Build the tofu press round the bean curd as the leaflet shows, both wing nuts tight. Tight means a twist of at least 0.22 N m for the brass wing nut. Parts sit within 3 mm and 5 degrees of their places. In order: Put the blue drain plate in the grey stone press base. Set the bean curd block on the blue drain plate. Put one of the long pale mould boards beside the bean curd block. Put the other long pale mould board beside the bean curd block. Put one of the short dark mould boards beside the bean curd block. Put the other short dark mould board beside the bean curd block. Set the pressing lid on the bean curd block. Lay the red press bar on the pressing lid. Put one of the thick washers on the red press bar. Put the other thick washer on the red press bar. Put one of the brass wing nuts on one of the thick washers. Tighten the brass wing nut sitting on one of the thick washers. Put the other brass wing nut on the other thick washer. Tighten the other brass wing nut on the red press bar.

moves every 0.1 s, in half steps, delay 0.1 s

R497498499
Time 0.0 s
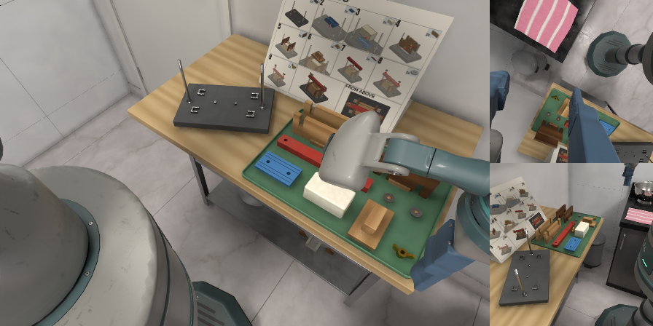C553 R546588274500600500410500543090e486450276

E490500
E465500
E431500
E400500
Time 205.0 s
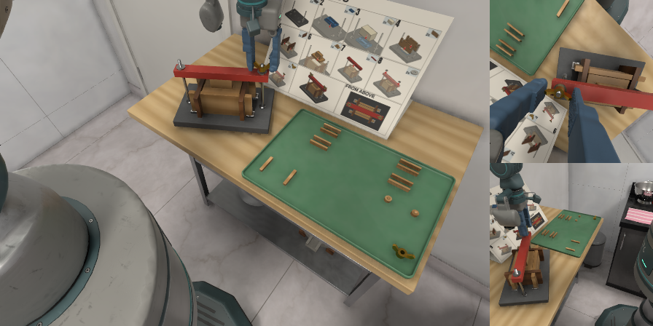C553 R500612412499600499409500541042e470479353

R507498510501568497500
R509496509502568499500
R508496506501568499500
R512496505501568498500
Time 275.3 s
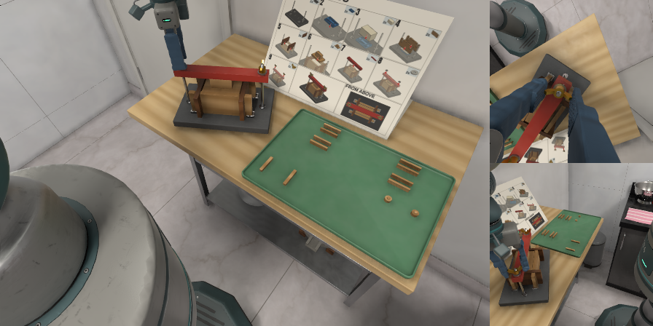C553 R451612424500600500495500600042e442477360

R508498498500534500500
R506498500500528500500
R506498500500520498500
hold
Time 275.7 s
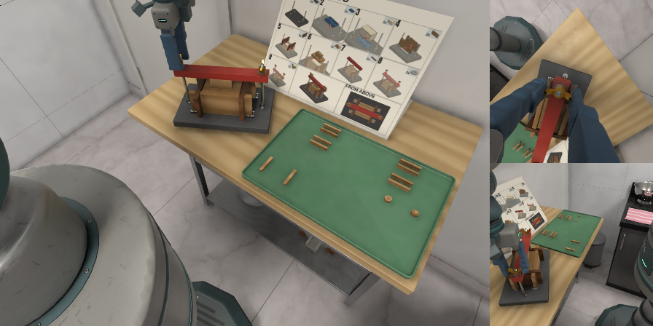C553 R452612424500600499516501599042e443477360

R502498500
hold
hold
R502496498
R502496500
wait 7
R502498498500500500500
hold
hold
hold
R502498498500500500514
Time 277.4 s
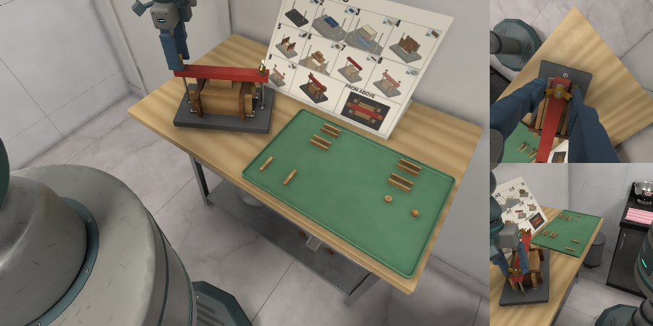C553 R453612424500600499518501598042e443477360

R502498498500500500508
hold
R499496496500498500500
hold
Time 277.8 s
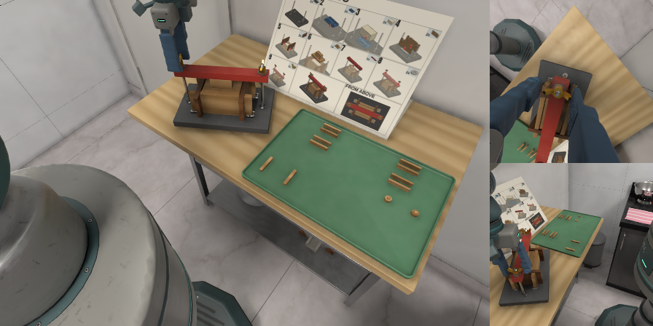C553 R453612424500600499518501598050e443477360

hold
R500498498502490500500
R496496503502468502500
R490496503500444502500
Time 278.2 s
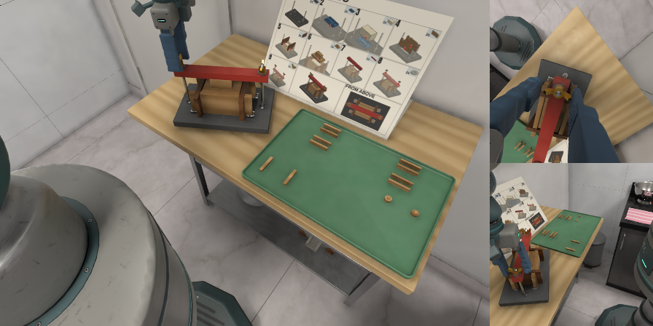C553 R452612424500600500507500600050e443477360

R484496499500418500500
R480498493500402500500
R480496489500398500500
R482496486500396500500
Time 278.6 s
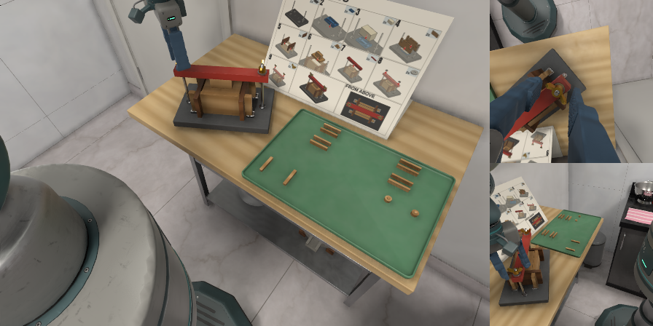C553 R448612424500600500443500582050e440477360

R485496482502396501500
R491496479500396500500
R493496478500396500500
R495498476498396501500
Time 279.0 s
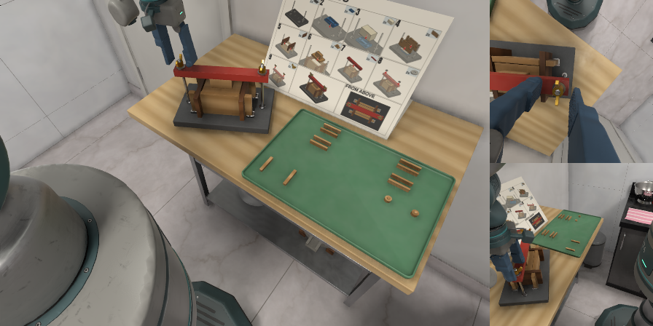C553 R445612420500600500402500517050e439474358

R500498476498398500500
R507498474500398500500
R511496476500396500500
R514496478500396500500
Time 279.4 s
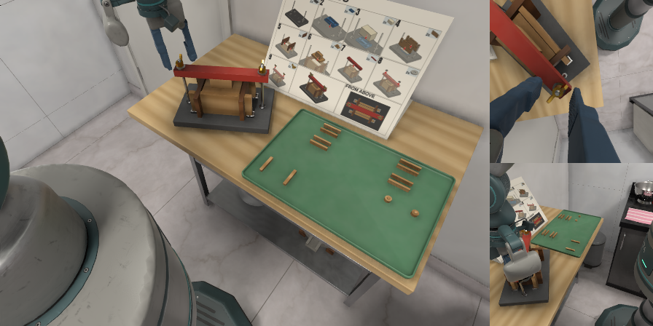C553 R446612415500600500418500443050e439472357

R517496482500396500500
R517498486500404500500
R516498495500422500500
R513498499500446500500
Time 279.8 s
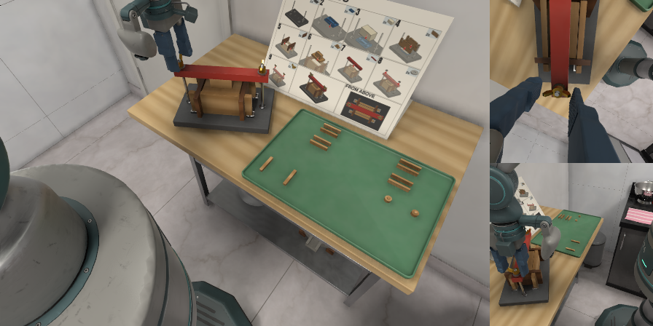C553 R449612413500600501473500404050e442471356

R506498498498474501500
R502496498500492498487
hold
hold
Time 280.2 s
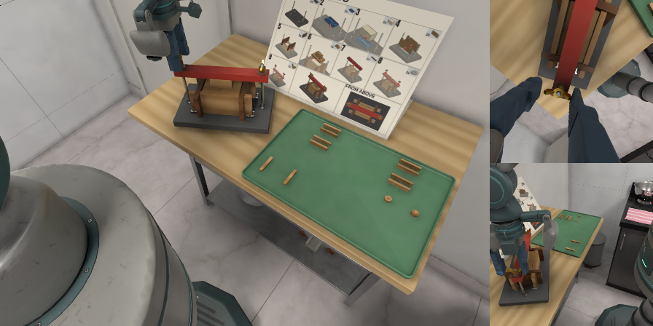C553 R450612413500600500485500401043e442471356

R502498498
hold
R502498498500500502493
R502498498500500502504
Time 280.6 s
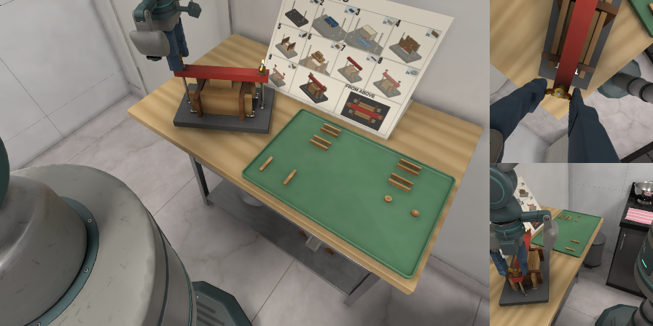C553 R450612413500600500485500401042e442471356

R502498498500502500500
hold
hold
R502498498500500500500
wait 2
R500498498500516500500
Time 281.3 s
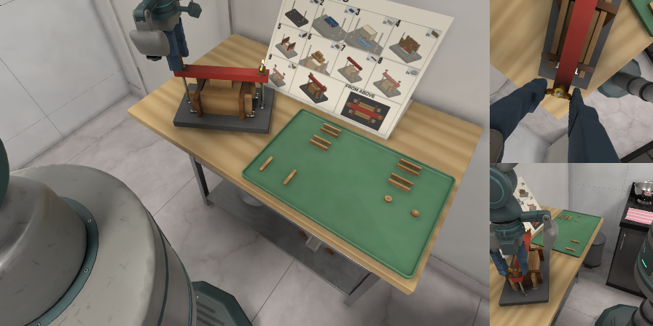C553 R450612413500600500485500401042e442471356

R496498499500534500500
R492498502500552500500
R490498503500564500500
R491498506501568502500
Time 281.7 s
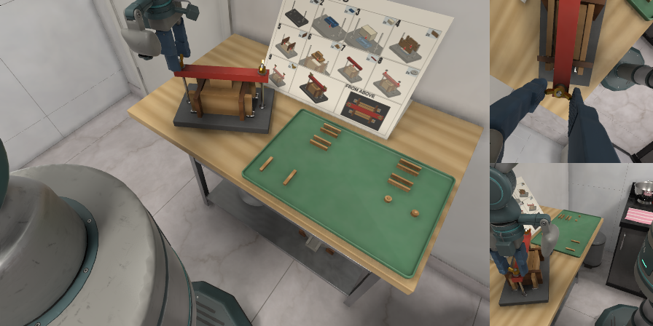C553 R449612414501600499457500410042e441472356

R492498507501568502500
R493498508501568502500
R494498508501570501500
R494498511503570500500
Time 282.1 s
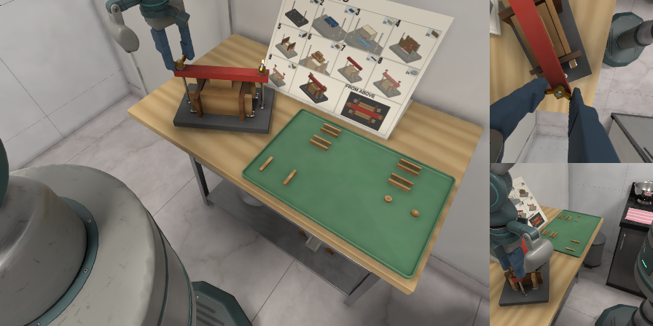C553 R447612416500600499418500443042e440473357

R497498512500570500500
R499498513502568501500
R501498513502568501500
R502498512502568500500
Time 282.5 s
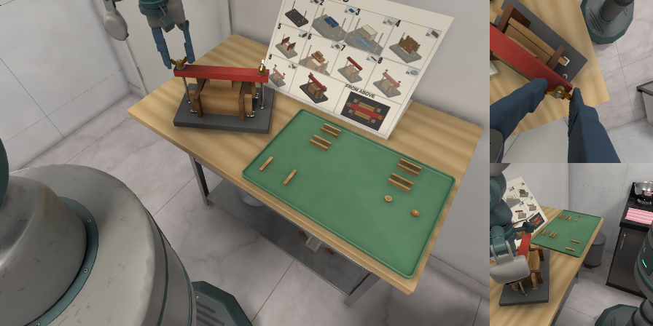C553 R446612418500600499400500491042e439474358

R504498512502568500500
R505498511502568500500
R507498511502570500500
R508498510502570499500
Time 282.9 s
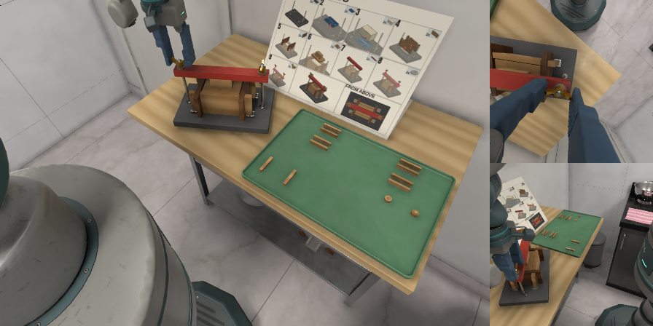C553 R446612421500600499409500542042e440475359

R509496509502568499500
R510498507502568499500
R513498507501568499500
R513498506500568500500
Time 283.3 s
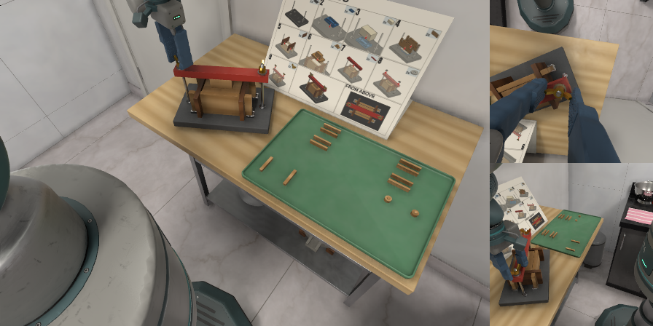C553 R448612423500600500442500582042e441476360

R514498504500570500500
R514498502501570498500
R515498500501566498500
R512498500500554498500
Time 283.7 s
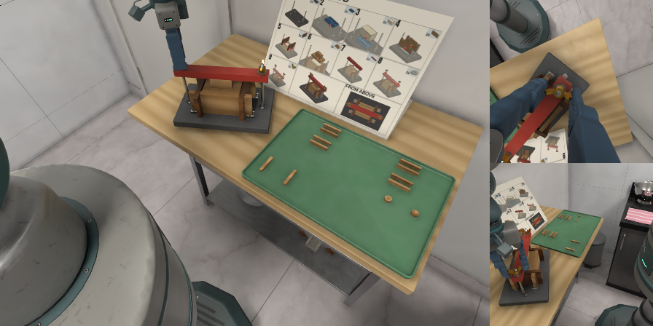C553 R451612424500600500491500600042e442477360

R510498498502542500500
R506496500502522500500
hold
hold
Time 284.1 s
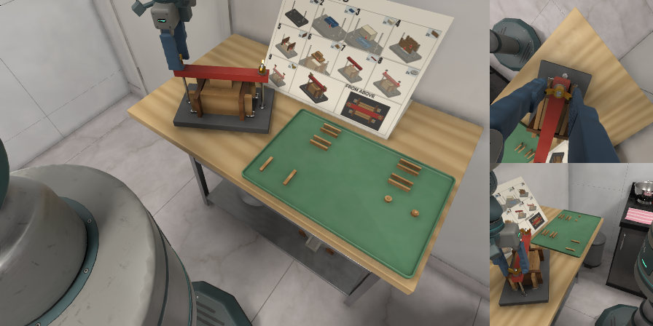C553 R452612424500600500516500599042e443477360

R502498498500500500500
hold
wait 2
R502498498500500500500
hold
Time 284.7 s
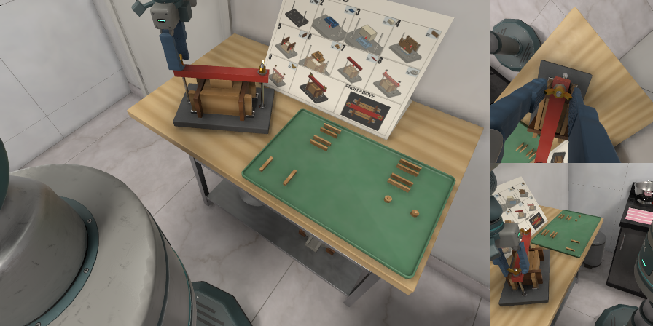C553 R452612424500600500517500598042e443477360

hold
hold
R502498498500498500515
R502498498500498500508
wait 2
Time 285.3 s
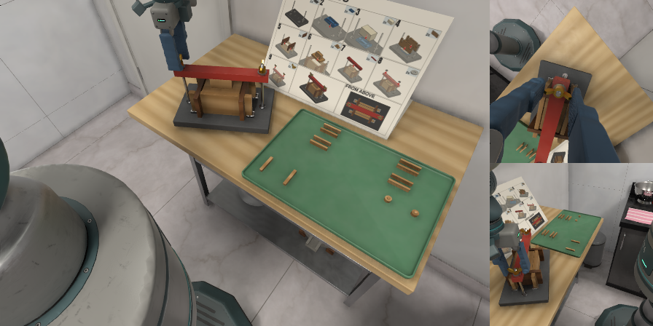C553 R453612424500600500517500599057e443477360

R499496496
R499496496
hold
R498498498500484500500
